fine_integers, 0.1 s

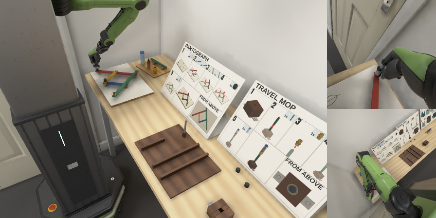R 288 -319 64, 0 0 -100, 86 50 0, 0, tips 15 59 117, 24 45 123, 5 42 119, -10 42 57. Base. Camera -974 -14 755, 66 -40 -64, -52 -85 0
28760,-31883,6434,-15629,-27222,-43,0,1491,5916,11732,2440,4451,12300,455,4187,11944,-995,4178,5745,0,0,0

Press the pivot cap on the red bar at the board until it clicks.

28770,-31864,6419,-15629,-27223,-27,0,1848,7045,11031,1967,3618,11874,512,3859,11758,-996,4315,5570,2,0,1
